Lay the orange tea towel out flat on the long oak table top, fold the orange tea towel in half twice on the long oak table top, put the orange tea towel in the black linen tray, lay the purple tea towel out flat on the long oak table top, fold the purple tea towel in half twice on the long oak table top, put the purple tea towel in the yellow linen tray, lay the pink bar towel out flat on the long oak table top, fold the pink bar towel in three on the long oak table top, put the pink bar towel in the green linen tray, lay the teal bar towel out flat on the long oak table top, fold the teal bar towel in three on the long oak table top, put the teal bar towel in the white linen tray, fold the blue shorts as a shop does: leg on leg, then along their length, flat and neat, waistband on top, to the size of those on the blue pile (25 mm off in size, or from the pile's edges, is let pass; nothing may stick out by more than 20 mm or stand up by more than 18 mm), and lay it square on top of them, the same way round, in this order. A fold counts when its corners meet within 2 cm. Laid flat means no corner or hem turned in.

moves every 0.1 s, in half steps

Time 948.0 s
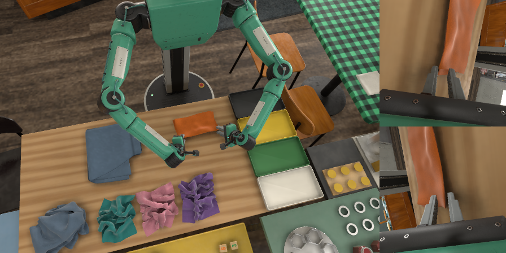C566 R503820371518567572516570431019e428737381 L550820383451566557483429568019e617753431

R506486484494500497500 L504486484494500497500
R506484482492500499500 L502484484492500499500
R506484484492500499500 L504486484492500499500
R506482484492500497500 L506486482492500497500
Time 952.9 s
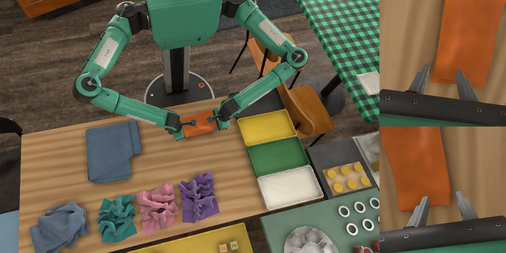C566 R502817375524596512525506403050e409719384 L543817386473596500475493597050e632740438

R500496502 L500498502
hold
R500500502 L502500502
R500508502 L500508502500502500500
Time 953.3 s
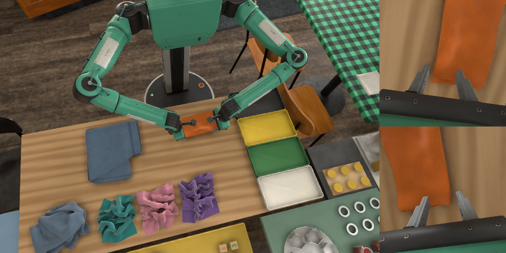C566 R502817375524596512525505403050e409719384 L544817386473596499474493596050e632740438

R498518504500502500500 L500516504
R498522504 L500520504
R498524504500502500500 L500522502498502500500
R499524506500502500500e508510497 L498522502
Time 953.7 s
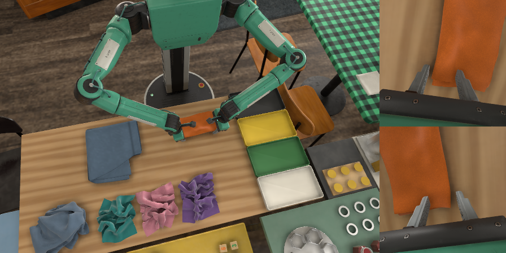C566 R502821375524596512524506403050e409722384 L544822386473596500476494597050e631743438

R499520506 L498520504500502500500
R500510504 L500512504e492502495
hold
L500508504
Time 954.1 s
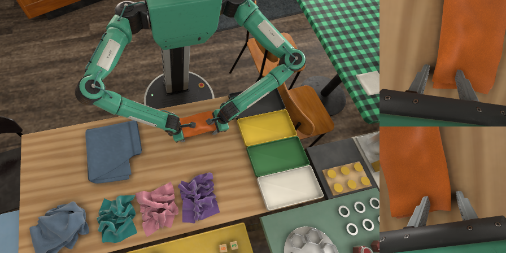C566 R502824376524596511524506403050e411722384 L543824386473596500477493597049e630743438

R500502502
hold
R500502502500500500493 L500508504500500498493
R497502506 L499508508
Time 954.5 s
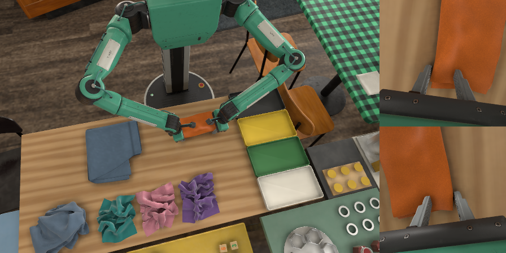C566 R502824376524596511524506403043e411722384 L543824386473596501477493597042e630743438

R497502510 L499508508
L499508508498500500497
hold
hold
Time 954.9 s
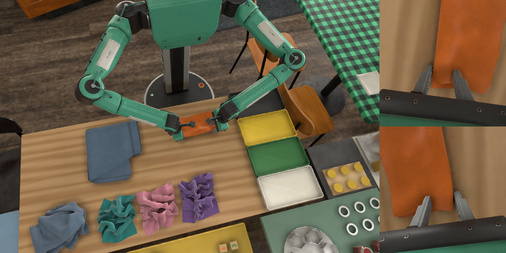C566 R502824377524596511523506403043e410722384 L543824387473596500477493597039e630743438

R497502508500500500493 L499508508500500500493
R497502512 L497508512
R497504508500500500496 L497508510
hold
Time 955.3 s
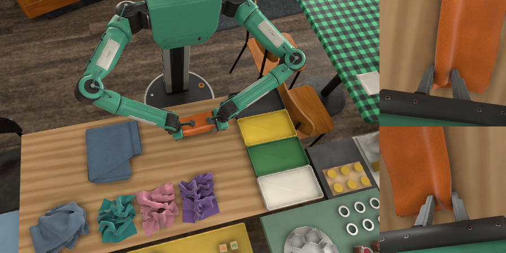C566 R501824378524596512523506403032e410722384 L543824388473596500477493597032e631743438

L499508506
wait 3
R499504506500500500493 L499508510500500498493
R497504510 L498508516
R497504508498500500496 L499508510498500500496
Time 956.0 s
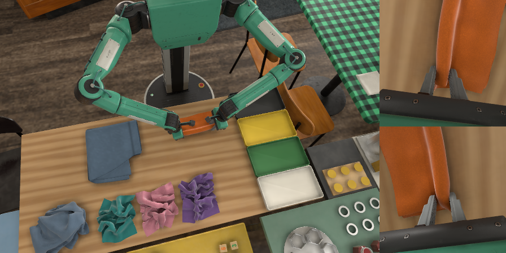C566 R501824379524596512523506403025e410722384 L543823389474596500477493597024e631743439

hold
hold
hold
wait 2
R499504506500500500497 L499510508500500500497
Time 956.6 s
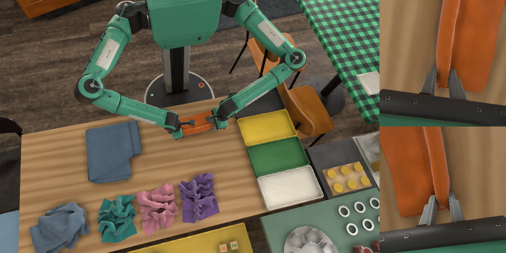C566 R501824379524596511523505403022e409722384 L542823389473596500477494597022e631743439

R497504510500500500496 L499510510500500500508
R497504512 L499510512500500500508
R499504510 L499510512
R499504508
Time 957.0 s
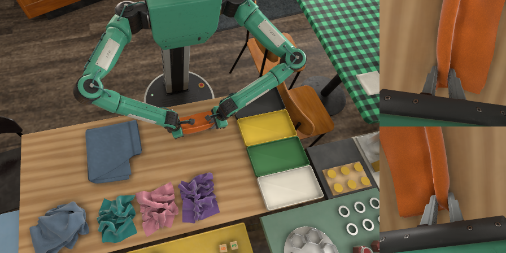C566 R501824380524596511523505403019e409722384 L542823391473596500477494597020e632743439

hold
hold
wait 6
R498504504500500502497 L499510506500500498506
hold
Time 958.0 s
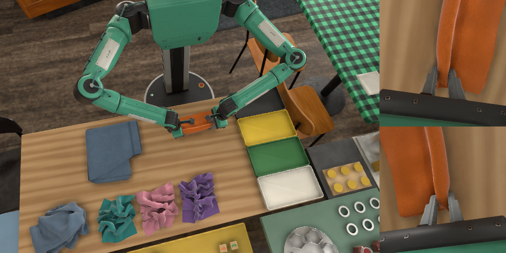C566 R501824381524596511523505403018e409721384 L542823391473596500477494597018e632743439

R500504504500500500497 L499510506502500500506
hold
R500504504500500500497
hold
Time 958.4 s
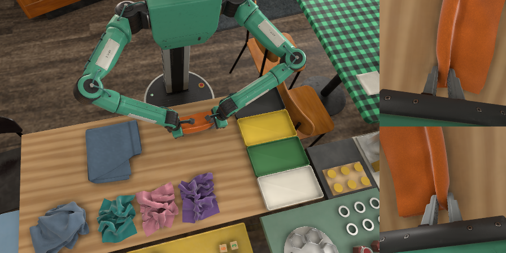C566 R501824381524596511523505403017e409721384 L542823391473596500477493597018e631743439

R500504504502500500497
hold
R498504502500500500497
hold
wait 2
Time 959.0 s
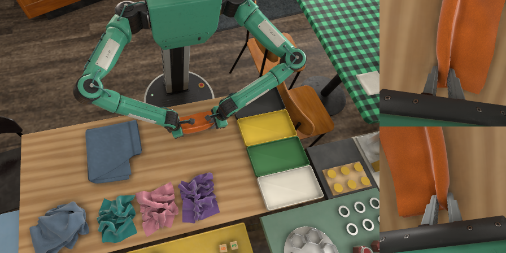C566 R501824381524596511523506403017e409722384 L542823391473596500477493597018e631743439

hold
R499494506502500502500 L501498508502500500500
R499482508506500503500 L501488510506500501500
R499474506508500503497 L499478510506500501506
R497472506506500503497 L497470508506500501500
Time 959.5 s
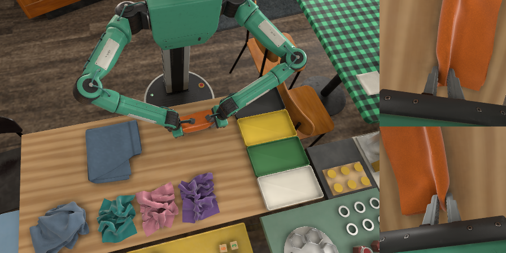C566 R501821381523596515523509403014e409720384 L542821392473596503477490597016e632742439

R499470506506500501497 L497470506508500503500
R499470508508500501497 L499472506508500503500
R497472510508500501500 L497472508506500501500
R497472514506500503497 L495472512506500501500
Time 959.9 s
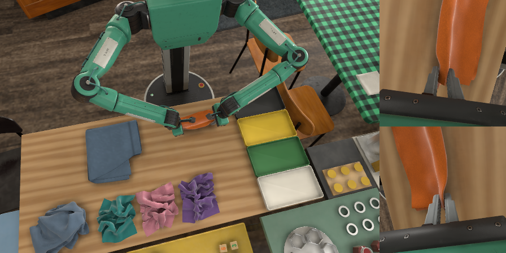C566 R501815383522595520523515404009e407718385 L542815393472596508477485596016e632740439

R496472516506500503500 L494472516506500503500
R494472516506500503500 L496472516506500503500
R496472516506500501500 L496470516508500501500
R496472516506500501497 L496470516508500501500
